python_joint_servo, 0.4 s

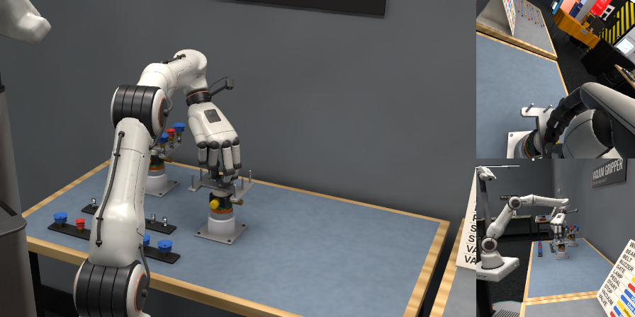R joints -39 31 68 -78 139 84, 545 263 167, 0 0 -100, -17 -98 0, 23, tips 16 44 176, 34 89 178, 9 87 178, -14 61 79, -31 59 72. Torso joints 405. Camera -455 -955 917, 60 69 -41, 76 -65 1
arm.servo_j([-0.683, 0.542, 1.195, -1.354, 2.424, 1.467])
arm.gripper.move(0.023)
arm.move_thumb(0.016, 0.044, 0.176)
arm.move_index(0.034, 0.089, 0.178)
arm.move_middle(0.009, 0.087, 0.178)
arm.move_ring(-0.014, 0.061, 0.079)
arm.move_little(-0.031, 0.059, 0.072)
torso.move(0.405)

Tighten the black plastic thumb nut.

arm.servo_j([-0.681, 0.544, 1.192, -1.351, 2.418, 1.469])
arm.gripper.move(0.036)
arm.move_thumb(0.019, 0.038, 0.176)
arm.move_index(0.034, 0.094, 0.178)
arm.move_middle(0.009, 0.096, 0.178)
arm.move_ring(-0.014, 0.058, 0.086)
arm.move_little(-0.031, 0.057, 0.079)
